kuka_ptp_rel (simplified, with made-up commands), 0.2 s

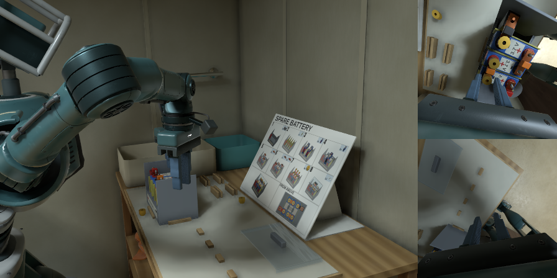R joints 138 50 -125 120 -61 81 104, 366 -209 1000, -2 1 -100, -71 -70 1, 28. L joints 116 38 -116 105 108 -77 158, 446 163 929, 0 0 -100, -99 -14 0, 28. Torso joints 323. Base. Camera 158 -999 1289, 32 92 -23, 94 -34 -5

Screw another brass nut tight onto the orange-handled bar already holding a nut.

L: PTP_REL {A1 -0.01, A2 0.00, A3 0.00, A4 -0.01, A5 0.01, A6 0.00, A7 0.14}
L: GRIP(1.9)
